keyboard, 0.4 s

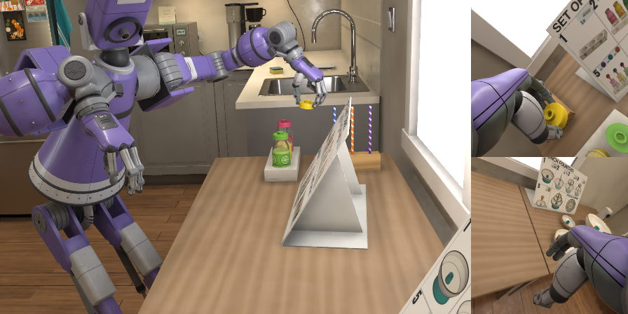R -236 322 967, 0 100 1, 65 1 -76, 67, tips 15 6 125, 24 88 126, 7 88 125, -10 40 66. L 203 319 1636, -9 99 14, -90 -14 42, 37, tips 15 -19 124, 23 -72 125, 5 -71 125, -11 -43 56. Base. Camera 548, -2 28 96, 100 6 0

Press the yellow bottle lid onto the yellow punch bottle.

L> a44 f17 w29 i2 q7 j2 x15
